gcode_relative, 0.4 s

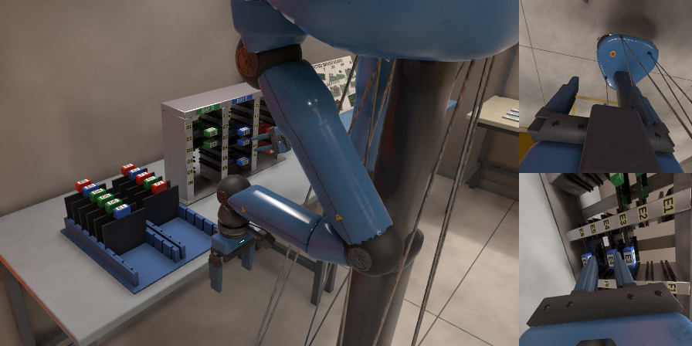R 535 -319 181, 89 24 -38, 40 -5 91, 31. L 150 216 124, 0 0 -100, 0 -100 0, 94. Base. Camera -374 787 792, 56 -69 -45, -76 -65 5

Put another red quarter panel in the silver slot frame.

T1 G91 G1 X2.6 Y95.9 Z14.5 A0.3 B14.0 C2.9 S30.5
